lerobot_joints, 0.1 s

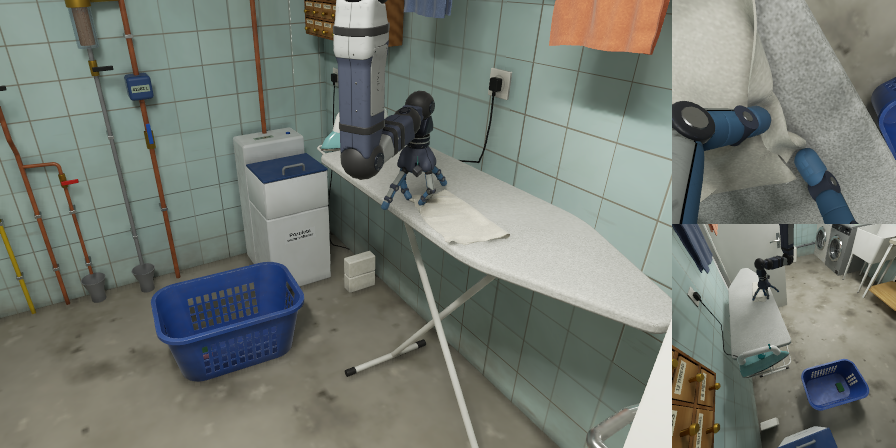R joints -16 -7 116 -1 -109 -72, 245 72 896, 1 0 -100, 2 100 0, 30, tips 0 -23 146, 108 0 134, 0 22 146, -112 0 130. Torso joints 666. Base. Camera -662 -754 1466, 54 70 -47, 79 -62 -2
{"j1.pos": -16.3, "j2.pos": -7.4, "j3.pos": 116.3, "j4.pos": -0.6, "j5.pos": -108.6, "j6.pos": -71.9, "grip.pos": 20, "thumb_x.pos": 0.0, "thumb_y.pos": -23.4, "thumb_z.pos": 145.9, "index_x.pos": 108.4, "index_y.pos": -0.2, "index_z.pos": 133.7, "middle_x.pos": -0.1, "middle_y.pos": 22.4, "middle_z.pos": 146.2, "ring_x.pos": -112.4, "ring_y.pos": 0.3, "ring_z.pos": 130.3, "t1.pos": 666.5, "forward.pos": 0.0, "left.pos": 0.0, "turn_left.pos": 0.0}

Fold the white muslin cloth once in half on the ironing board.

{"j1.pos": -17.1, "j2.pos": -7.2, "j3.pos": 116.1, "j4.pos": -0.5, "j5.pos": -108.6, "j6.pos": -71.2, "grip.pos": 24, "thumb_x.pos": 0.0, "thumb_y.pos": -28.4, "thumb_z.pos": 147.0, "index_x.pos": 113.4, "index_y.pos": -0.2, "index_z.pos": 129.7, "middle_x.pos": -0.2, "middle_y.pos": 24.1, "middle_z.pos": 147.0, "ring_x.pos": -113.4, "ring_y.pos": 0.3, "ring_z.pos": 130.3, "t1.pos": 666.5, "forward.pos": -0.1, "left.pos": 0.1, "turn_left.pos": 0.0}
